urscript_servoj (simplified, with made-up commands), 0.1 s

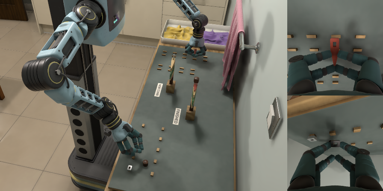R joints 56 90 -125 125 -29 -46 31, 320 -385 65, 66 -12 -74, 17 98 0, 17, tips 18 -15 131, 19 18 131, -19 7 129, -19 -8 128. L joints 61 64 -95 85 -102 58 28, 440 387 41, 0 0 -100, 100 5 0, 8, tips 19 11 109, 19 -13 109, -19 -5 107, -19 6 107. Torso joints 794. Base. Camera 527 -1064 976, -20 73 -66, 96 27 2
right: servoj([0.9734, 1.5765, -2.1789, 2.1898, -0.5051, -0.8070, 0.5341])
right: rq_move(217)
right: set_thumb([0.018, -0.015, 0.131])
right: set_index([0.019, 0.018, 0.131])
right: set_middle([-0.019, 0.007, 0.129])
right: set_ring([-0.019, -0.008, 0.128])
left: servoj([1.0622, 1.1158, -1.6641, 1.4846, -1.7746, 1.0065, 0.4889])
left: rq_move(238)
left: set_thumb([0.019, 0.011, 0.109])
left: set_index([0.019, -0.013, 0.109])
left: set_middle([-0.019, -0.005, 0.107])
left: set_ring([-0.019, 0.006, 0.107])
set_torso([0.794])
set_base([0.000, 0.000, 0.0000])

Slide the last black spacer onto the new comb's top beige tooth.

right: servoj([1.0428, 1.6081, -2.0860, 2.2365, -0.1288, -0.7287, 0.2011])
right: rq_move(252)
right: set_thumb([0.018, -0.010, 0.129])
right: set_index([0.019, 0.009, 0.129])
right: set_middle([-0.019, 0.007, 0.128])
left: servoj([1.0967, 1.1641, -1.6492, 1.5701, -1.7805, 1.0612, 0.5178])
left: rq_move(255)
left: set_thumb([0.019, 0.005, 0.105])
left: set_index([0.019, -0.005, 0.103])
left: set_middle([-0.019, 0.001, 0.102])
left: set_ring([-0.019, -0.001, 0.102])
set_base([0.000, 0.000, -0.0002])
